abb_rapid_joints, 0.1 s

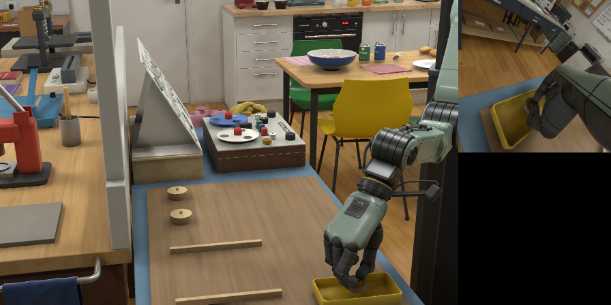R joints 8 25 79 -9 -65 13, 752 -104 41, 4 -1 -100, 94 -35 4, 1, tips 22 41 128, 24 70 130, 8 54 76, -14 52 68. Torso joints 720. Base. Camera 1725 138 656, -84 -43 -34, -45 89 -2
MoveAbsJ [8.1,25.0,78.7,-8.6,-65.2,13.2], vmax, fine, tool0;
g_MoveTo 1.4;
Set_thumb [21.7,41.2,128.1];
Set_index [24.3,69.5,130.5];
Set_middle [8.0,53.9,75.7];
Set_ring [-13.6,52.2,67.7];
Set_torso [719.6];
Set_base [0.0,0.0,0.0];

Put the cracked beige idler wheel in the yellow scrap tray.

MoveAbsJ [8.2,24.5,77.2,-8.7,-63.0,13.5], vmax, fine, tool0;
g_MoveTo 0.0;
Set_thumb [23.2,49.7,124.4];
Set_index [26.2,62.5,125.9];
Set_middle [8.0,53.1,76.3];
Set_ring [-13.6,51.5,68.0];
Set_base [-0.1,0.0,0.0];
